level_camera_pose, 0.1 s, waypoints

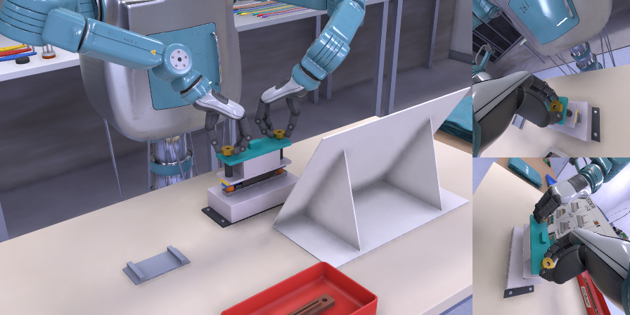R -36 550 1166, -1 100 0, 100 1 -2, 23, tips 15 27 124, 24 64 126, 7 65 126. L 77 550 1245, -1 100 0, 98 1 -22, 22, tips 15 -26 124, 24 -63 126, 6 -63 125. Base. Camera 713, -1 44 90, 100 3 0
R491638542499600500600501498023t500500500i500500500m500500500 L519638561499600500598501478022t500500500i500500500m500500500 B500500500

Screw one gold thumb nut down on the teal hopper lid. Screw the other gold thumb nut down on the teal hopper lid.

R491638541500600500597500477008t501516496i499492498m500491497 L520638561500600500591500458007t501486496i499509497m500507497
